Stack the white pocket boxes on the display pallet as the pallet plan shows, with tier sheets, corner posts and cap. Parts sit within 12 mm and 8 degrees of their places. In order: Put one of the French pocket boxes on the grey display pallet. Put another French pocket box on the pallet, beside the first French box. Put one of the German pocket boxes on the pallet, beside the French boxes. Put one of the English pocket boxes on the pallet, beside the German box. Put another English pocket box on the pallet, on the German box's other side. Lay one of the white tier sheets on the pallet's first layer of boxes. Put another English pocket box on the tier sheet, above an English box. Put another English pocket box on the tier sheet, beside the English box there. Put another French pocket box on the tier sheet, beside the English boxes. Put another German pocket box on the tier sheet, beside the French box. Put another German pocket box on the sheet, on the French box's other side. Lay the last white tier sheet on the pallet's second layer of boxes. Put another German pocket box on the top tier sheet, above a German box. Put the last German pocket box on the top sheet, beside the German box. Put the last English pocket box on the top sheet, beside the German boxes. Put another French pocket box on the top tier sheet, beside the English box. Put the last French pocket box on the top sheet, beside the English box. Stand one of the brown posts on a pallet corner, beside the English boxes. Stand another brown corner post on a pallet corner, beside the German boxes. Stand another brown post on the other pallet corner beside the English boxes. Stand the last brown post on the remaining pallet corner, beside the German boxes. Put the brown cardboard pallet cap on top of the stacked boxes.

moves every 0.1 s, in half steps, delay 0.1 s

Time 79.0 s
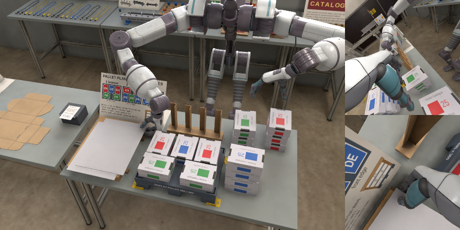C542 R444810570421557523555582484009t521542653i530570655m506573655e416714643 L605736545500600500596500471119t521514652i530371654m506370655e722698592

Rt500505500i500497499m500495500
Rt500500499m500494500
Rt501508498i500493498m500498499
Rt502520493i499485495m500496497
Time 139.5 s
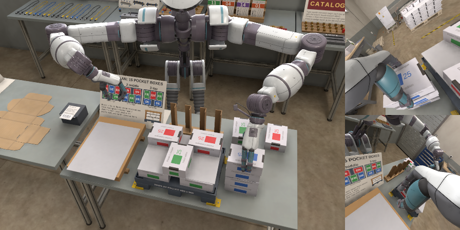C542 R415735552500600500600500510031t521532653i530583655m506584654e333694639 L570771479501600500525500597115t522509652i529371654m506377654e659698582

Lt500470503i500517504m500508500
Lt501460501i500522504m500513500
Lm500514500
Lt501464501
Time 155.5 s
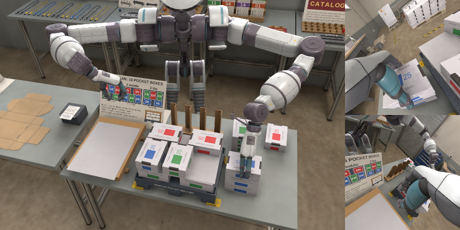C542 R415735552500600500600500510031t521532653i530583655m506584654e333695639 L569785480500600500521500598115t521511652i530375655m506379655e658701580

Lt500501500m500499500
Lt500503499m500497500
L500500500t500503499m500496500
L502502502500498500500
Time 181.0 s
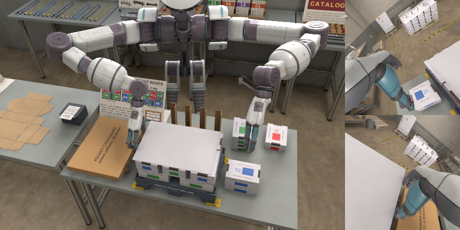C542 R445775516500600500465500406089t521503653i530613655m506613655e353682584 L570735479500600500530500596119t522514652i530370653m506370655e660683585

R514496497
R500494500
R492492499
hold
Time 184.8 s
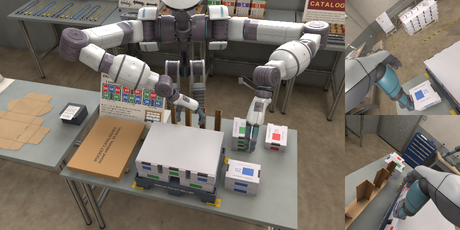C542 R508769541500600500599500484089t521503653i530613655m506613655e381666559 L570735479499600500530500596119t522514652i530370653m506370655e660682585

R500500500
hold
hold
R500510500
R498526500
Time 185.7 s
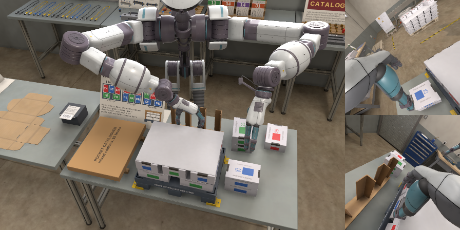C542 R507774541500600500599500484089t521503653i530613655m506613655e381669558 L570735479499600500530500596119t522514652i530370653m506370655e660682585

R497498490
R500492500
hold
hold
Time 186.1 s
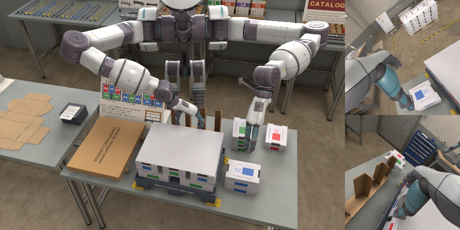C542 R506774539499600500599501484089t521503653i530613655m506613655e381668558 L570735479499600500530500596119t522514652i530370653m506370655e660683585

R500500502
hold
hold
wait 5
R496476500t500501500i500499500m500498500 L500518500
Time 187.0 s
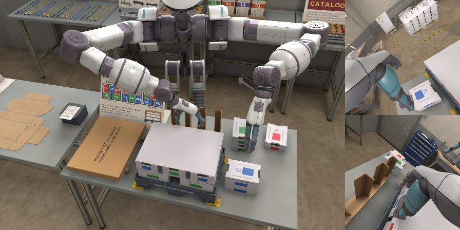C542 R506774539499600500599501484089t521503653i530613655m506613655e381668558 L570735479499600500530500596119t522514652i530370653m506370655e660683585

R486452501t500505500i500496500m500495500 L500540502
R458436503t500508500i500492500m500491500e450470551 L500572502
R425436509t500510500i500490500m500490500e423482577 L498592502
R393444511t500510500i500489500m500489500e397502603 L496608504
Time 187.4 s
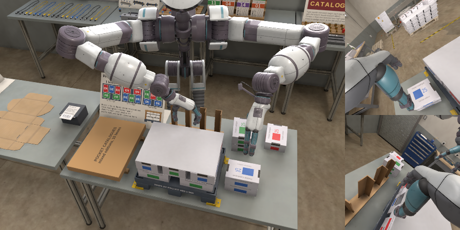C542 R503767540499600500599501484080t521507653i530608655m506607655e376665563 L570742479499600500530500596119t522514652i530370653m506370655e660685585

R373458515t500510500i500490500m500489500e385528620 L496616504
R363464515t500509500i500490500m500489500e389538633 L496616502
R363466515t500509500i500489500m500490500e396548639 L498618504
R365466517t500509500i500489500m500490500e412550640 L500614504500500498500
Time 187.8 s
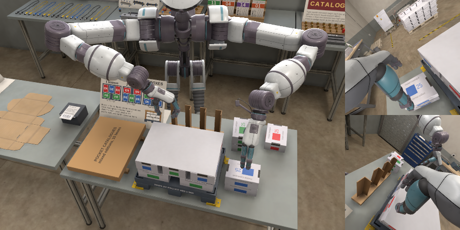C542 R479757542500600499599500484054t521520654i530595655m506593655e354668587 L570765479499600500530500596119t522514652i530370653m506370655e660692583

R365464517t500510500i500489500m500489500 L500604502
R365466517t500510500i500494500m500494500 L500582500
R361466514t500510500i500494500m500495500 L500558502
R361466514502502502500t501507498i500493498m500496499 L500528500e496508496
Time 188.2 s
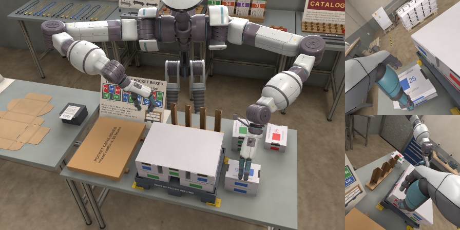C542 R448749546501600499599499484027t521533654i530581655m506580655e338680616 L570788479500600500529499596119t522514652i530370653m506370655e658700580

R361466516t500500499i500498500m500498500 L500512500e496500496
R363466515t500501500 Le498498498
R365468515t500508499i500496499m500498499
R369468513t500499501i501500500m500501500
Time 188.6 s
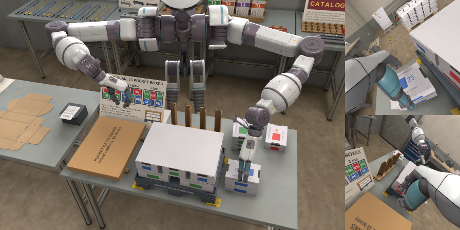C542 R421742550501600499599499484020t522537653i530578655m506578655e332692640 L569790479500600500529500596119t522514652i530370653m506370655e657701579

R377468514t500499500i501500500m500501500 L500500500
R403476511t500497501i500503501
R435484508
R468492502
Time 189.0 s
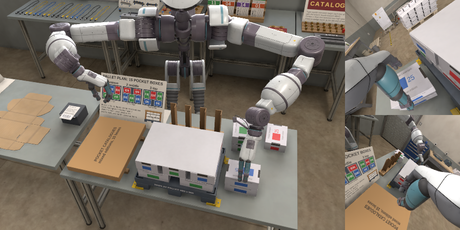C542 R398736553501600499599499484020t522538653i530578655m506578654e332700654 L569790480500600500530500596119t522514652i530370653m506370655e657701579

hold
hold
hold
hold
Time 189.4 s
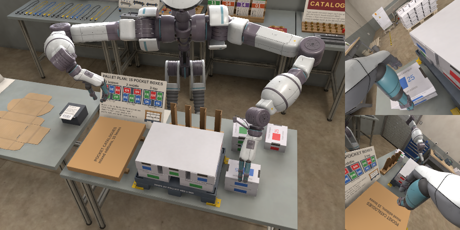C542 R396735552500600500599500484020t522538653i530578655m506578654e332701655 L569790479500600500529500596119t522514652i530370653m506370655e657701579

hold
L500520498500494500500
L500542496500488500500
L500550498
L500538500e495510492
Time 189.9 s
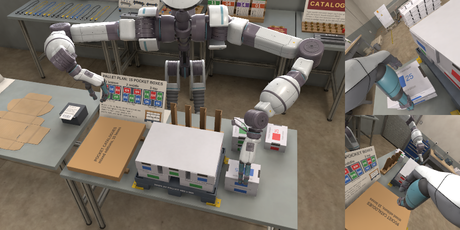C542 R396735553500600500599501484020t522538653i530578655m506578654e332701654 L569796479500600500525500597119t522514652i530370653m506370655e657703578

L500520500
L500506500
hold
hold
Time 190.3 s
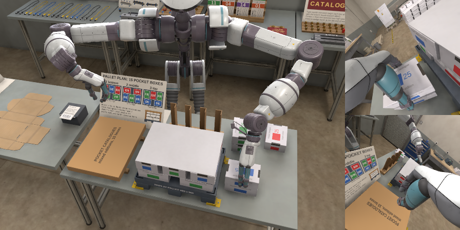C542 R396735553499600500599501484020t522538653i530578655m506578654e332701654 L569799479500600500524500597119t522514652i530370653m506370655e656704577

Lt500498501i500503501
Lt500491502i500507501m500504500
Lt500490502i500507501m500505500
Lt500498501i500502500
Li500498500m500505500
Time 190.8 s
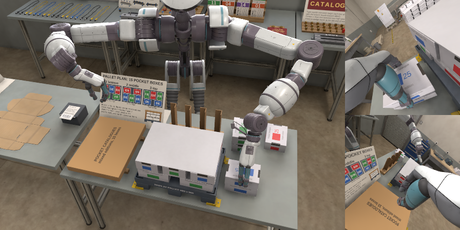C542 R396735553500600500599500484020t522538653i530578655m506578654e332701654 L570799479500600500524500597114t522509653i530376655m506373655e656704577

Lm500505500
Lm499505500
Lt500497501i500502501m499500500
Lt500483503i499511502m500504500
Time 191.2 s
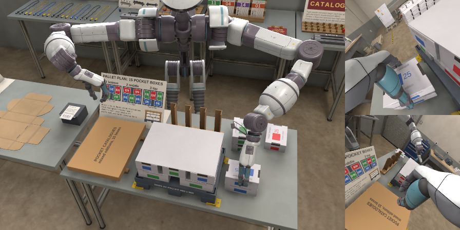C542 R396735553500600500599500484020t522538653i530578655m506578654e332701654 L569799479500600500524500597115t521511653i530374654m506378654e656704577

Lt501469504i499520503m500508500
Lt501461503i499524503m500512500
Lm500513500
hold
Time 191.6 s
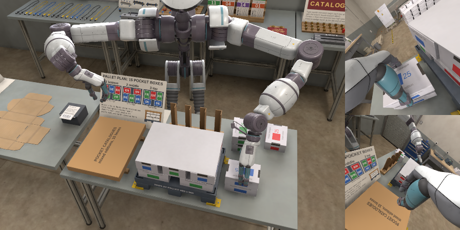C542 R396735553500600500599500484020t522538653i530578655m506578654e332701654 L569799479500600500525500597108t521506654i530378655m506378654e656704577

hold
L500478498
L498452498
L494410498
L492378501500498500500e509456513
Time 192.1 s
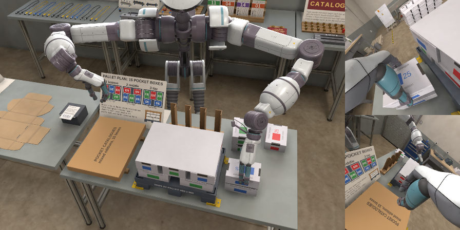C542 R396735552499600500599501484020t522538653i530578655m506578654e332701654 L570796479500600500524500597107t522505654i530378655m506378654e656703578

R498500504 L490360501e509450513
L484360501e505448508
L470376502e498454498
L452392503t500466503e487460483
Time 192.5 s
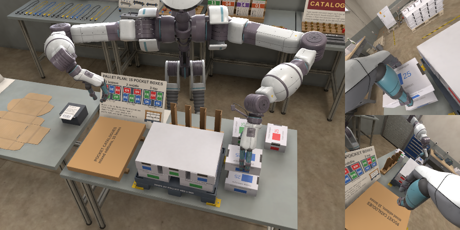C542 R396735553500600500599500484020t522538653i530578655m506578654e332701654 L567768479500600500524500597107t522505654i530378655m505378654e658695580

L421422507e473468462
L395448509e452472439
L375474511e441480426
L367488511e433486421
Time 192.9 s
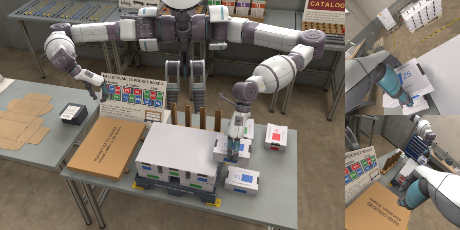C542 R396735553499600500599501484020t522538653i530578655m506578654e332701654 L550755481500600500524500597108t521506654i530378655m505378654e653688573

L365492513e421486418
L365492515500502502500e413484420
L367494517e411492424
L367494515e403494425
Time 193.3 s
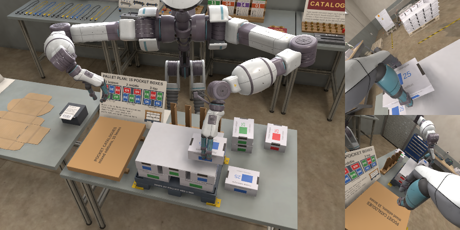C542 R396736552499600500599501484020t522538653i530578655m506578654e332700654 L523754483500600500524500597108t521506654i530378655m505378654e637685557

L365490513e397490429
L365492513e388492432
L367494515e390492440
L369494515e387494446
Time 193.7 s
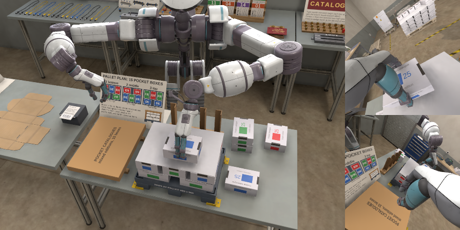C542 R396736552499600500599501484020t522538653i530578655m506578654e332701654 L496754486500600501524499597108t521506654i530378655m505378654e616684542

L375496515e389496454
L385506514e392504460
L411512510e416510472
L441524508e443516482
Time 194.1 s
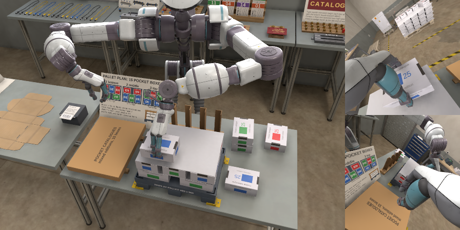C542 R396735552499600500599501484020t522538653i530578655m506578654e332700654 L473754488500600500524500597108t521506654i530378655m505378654e593683532

L474512502e470510492
L494504502e488504497
Lt500466503m501514501
hold
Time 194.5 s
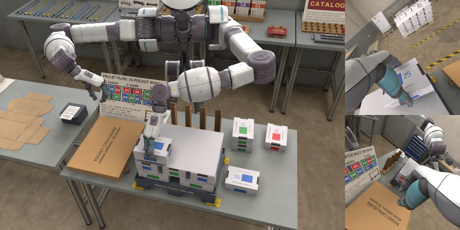C542 R396736552499600500599501484020t522538653i530578655m506578654e332701654 L465758489500600500524500597108t521506654i530378655m506377654e585686530

hold
hold
L502506502498500502500
L506516502498500504500
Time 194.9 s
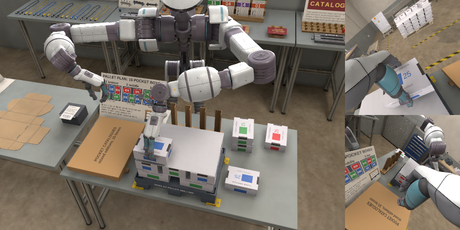C542 R396736552500600500599500484020t522538653i530578655m506578654e332701654 L465758489500600500524500597108t521506654i530378655m506377655e586686530

L506520502
L504514500498500502500
hold
hold
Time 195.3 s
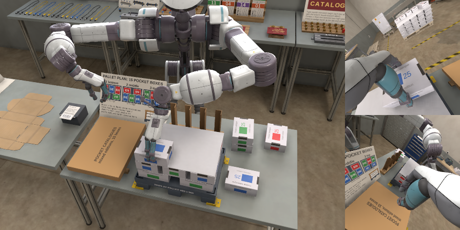C542 R396735552500600500599501484020t522538653i530578655m506578654e332701654 L466762489498600499524502597108t521506654i530378655m506378655e587689530

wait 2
L500502502t500475503i499516502m500511500
Lt500492501i500505501m500504500
Lt500501500i500499500m500499500
L502500500
Lm500499500
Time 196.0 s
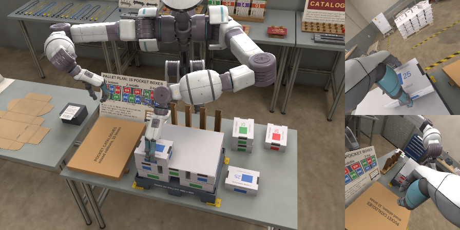C542 R396736553500600500599500484020t522538653i530578655m506578654e332701654 L466762489498600499524502597111t520507653i530376655m506376655e587689530

Lt500499500i500501500
Lt500501500i500499500m500497500
Lt500502499i500498500m500496500
L500488500t500503499e502484502
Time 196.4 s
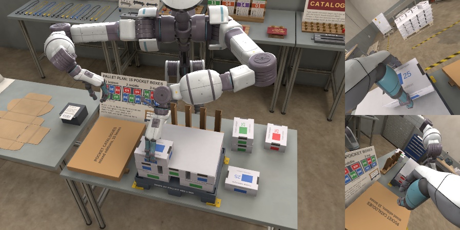C542 R396736553500600500599500484020t522538653i530578655m506578654e332701654 L466762489498600499524502597115t520509653i530374654m506374655e587689530

L502468500t500502500m500499500
L514448499i500501500
L534444498t501500500i500499500m500499500
L561448494500502500500t501501500i500498499e563468522
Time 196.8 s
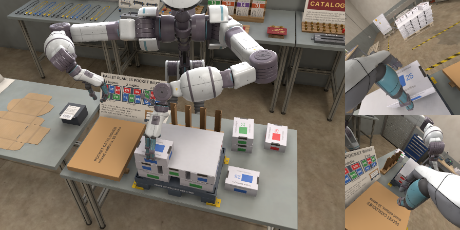C542 R396736553500600500599500484020t522538653i530578655m506578654e332700655 L467757489498600498524502597119t520512652i530373655m506371655e588685530

L591468490i500498500e586476532
L615492490502502498500i500498500e605494541
L625508489502502498500m500499500e613512548
L627516487t500501500e611516554
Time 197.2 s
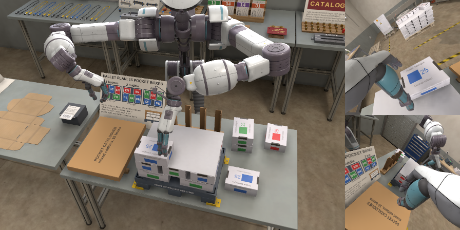C542 R396736553500600500599500484020t522538653i530578655m506578654e332701655 L484750488498600498525502597119t521513652i530371654m506371655e605682536

L627530489e606522557
L625526487500502498500e602514563
L625532489e592516564
L627530489e591518570
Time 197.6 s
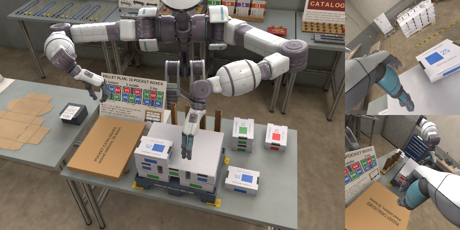C542 R396736553500600500599500484020t522538653i530578655m506578654e332701655 L510755485499600499527502596119t521514652i530371653m506370655e626685548

L627532489502502500500e583518572
L625538489e575518571
L621540488500502498500
L611560492
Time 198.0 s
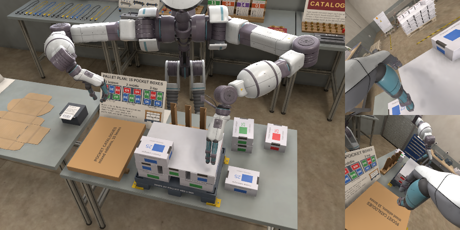C542 R396735553500600500599500484020t522538653i530578655m506578654e332701655 L535761483499600499528501596119t521514652i530370653m506370655e644689563

L599580491
L587594492e535534543
L579604491e524532532
L569606495500502500500
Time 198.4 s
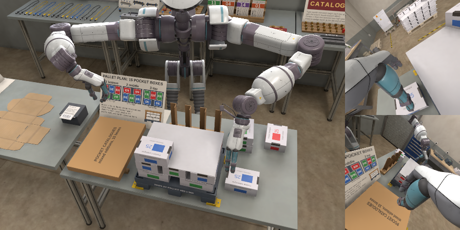C542 R396735553500600500599500483020t522538653i530578655m506578654e332701655 L556776481500600499529501596119t521514652i530370653m506370655e654696574

L563606494
L550594497
L532572498500500498500e500524502
L516544499e498512498
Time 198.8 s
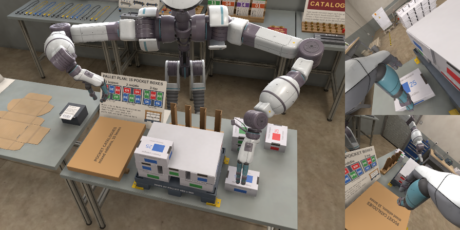C542 R396735553500600500599500484020t522538653i530578655m506578654e332701655 L568795480500600500530500595119t521514652i530370653m506370655e657703578

L506520498e498506498
L500506500e500502500
hold
hold
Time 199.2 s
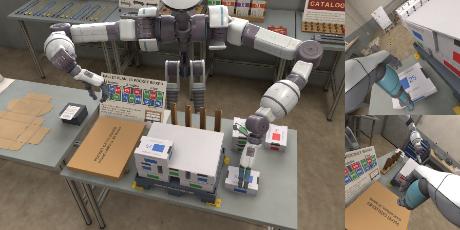C542 R396735553500600500599500484020t522538653i530578655m506578654e332701655 L571803479501600500530500595119t521514652i530370653m506370655e656705578

L500500500
hold
L498508500500498502500
L496522502500494502500
L494536504500492502500
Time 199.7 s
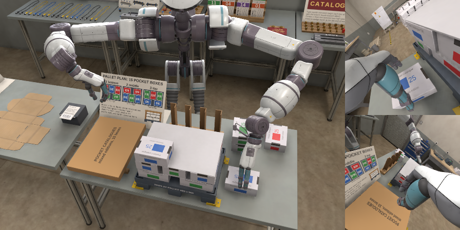C542 R396735553500600500599500484020t522538653i530578655m506578654e332701654 L571803479500600500529500596119t521514652i530370653m506370655e656705578

L496542502
L498538500500498500500
L500530500
L500518500
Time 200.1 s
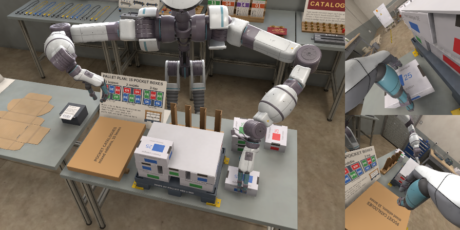C542 R396735553499600500599501484020t522538653i530578655m506578654e332701655 L570812480500600500526500597119t521514652i530370653m506370655e655710576

hold
hold
hold
Lt500495501i500507501m500503499
Lt500494501i500509501m500505499
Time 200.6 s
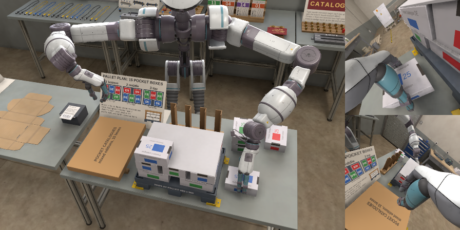C542 R396735553500600500599500484020t522538653i530578655m506578654e332701655 L570813480500600500526500597119t521514652i530370653m506370655e654711576

Lt500498501i500507501
Li500501500m500505500
Lm500506500
Lm500506500
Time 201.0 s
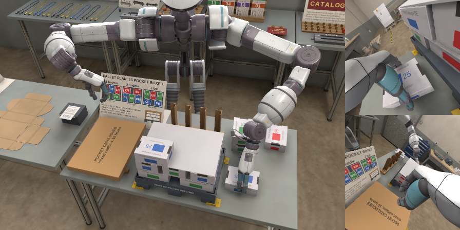C542 R396735553500600500599500484020t522538653i530578655m506578654e332701655 L570813480500600500526500597115t521512652i530378654m506376654e654711576

Lt500494502i499505501m500502501
Lt500479504i499513502m500506501
Lt500466505i499521502m500511501
L500502500t501462505i500524502m500513500
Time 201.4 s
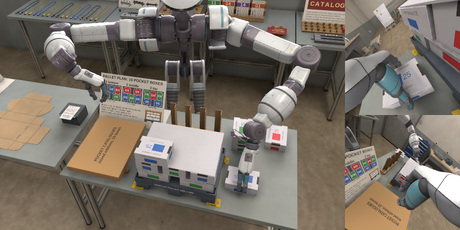C542 R396735553500600500599500484020t522538653i530578655m506578654e332701654 L570813480500600500526500597112t521511652i530379655m506378655e654711576

hold
hold
Lt500483504i499512502m500507500
L500500498t499502498i499500500m500500501
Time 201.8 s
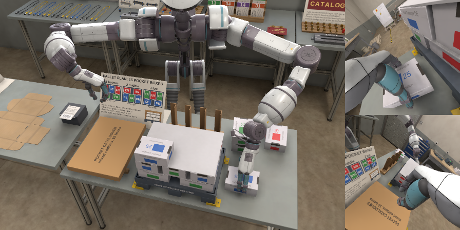C542 R396735553500600500599500484020t522538653i530578655m506578654e332701654 L570813480500600500526500597110t521508653i530379655m506378655e654711576

Lt501503498i500499500m500499500
Lt502503498m500499500
Lt500502499i500499500m500498500
Lt499501500i500498500m500498500
